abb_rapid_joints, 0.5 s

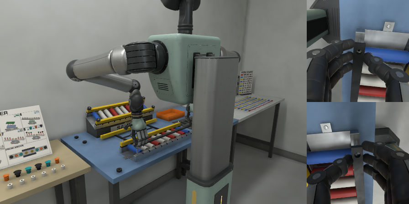R joints 85 87 -119 130 -66 -19 -51, 272 -396 98, -6 0 -100, -100 0 6, 13, tips 0 -16 145, 23 15 147, 0 15 146, -23 14 147. L joints 81 21 -116 130 -71 -21 17, 273 83 97, -6 0 -100, 100 0 -6, 13, tips 0 17 145, 23 -14 147, 0 -14 147, -23 -14 147. Torso joints 890. Base. Camera -538 745 579, 70 -67 -23, -69 -73 0
T_ROB_R: MoveAbsJ [85.1,86.5,-119.1,129.5,-65.5,-19.1,-51.3], vmax, fine, tool0;
T_ROB_R: g_MoveTo 13.2;
T_ROB_R: Set_thumb [0.0,-16.1,144.8];
T_ROB_R: Set_index [23.0,14.9,146.8];
T_ROB_R: Set_middle [0.0,14.8,146.4];
T_ROB_R: Set_ring [-23.0,14.4,146.9];
T_ROB_L: MoveAbsJ [81.5,20.5,-115.6,129.5,-71.1,-20.9,16.7], vmax, fine, tool0;
T_ROB_L: g_MoveTo 13.2;
T_ROB_L: Set_thumb [0.0,16.9,144.7];
T_ROB_L: Set_index [23.0,-13.9,146.7];
T_ROB_L: Set_middle [0.0,-14.0,146.8];
T_ROB_L: Set_ring [-23.0,-14.0,147.0];
Set_torso [890.2];
Set_base [0.0,0.0,0.0];

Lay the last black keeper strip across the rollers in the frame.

T_ROB_R: MoveAbsJ [84.2,85.9,-119.5,128.4,-64.2,-19.4,-52.1], vmax, fine, tool0;
T_ROB_R: g_MoveTo 0.5;
T_ROB_R: Set_thumb [0.0,-3.1,139.8];
T_ROB_R: Set_index [23.0,7.9,144.5];
T_ROB_R: Set_middle [0.0,8.7,144.5];
T_ROB_R: Set_ring [-23.0,7.2,144.2];
T_ROB_L: MoveAbsJ [80.8,20.4,-116.0,128.9,-70.9,-21.6,16.2], vmax, fine, tool0;
T_ROB_L: g_MoveTo 0.5;
T_ROB_L: Set_thumb [0.0,3.4,139.2];
T_ROB_L: Set_index [23.0,-8.7,145.0];
T_ROB_L: Set_middle [0.0,-8.7,145.1];
T_ROB_L: Set_ring [-23.0,-5.8,144.0];
Set_base [0.0,-0.1,0.0];
